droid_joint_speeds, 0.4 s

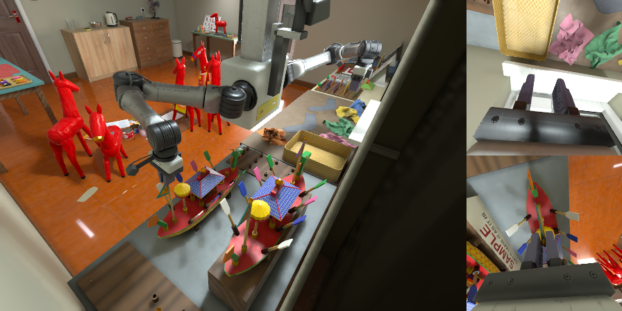R joints 80 144 -83 130 -86 91 78, 50 -590 1042, -10 -2 -99, -99 3 10, 10. L joints 113 70 -87 123 111 -106 57, 380 331 1170, 0 0 -100, 0 100 0, 34. Torso joints 322. Base. Camera 509 -897 1552, -44 65 -62, 81 59 4

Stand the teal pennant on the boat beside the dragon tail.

[0.00, 0.00, -0.02, 0.00, -0.01, -0.01, 0.00, 0.70, 0.00, 0.00, 0.00, 0.00, 0.00, 0.00, 0.00, 0.64, 0.000, 0.000, 0.000, 0.000]
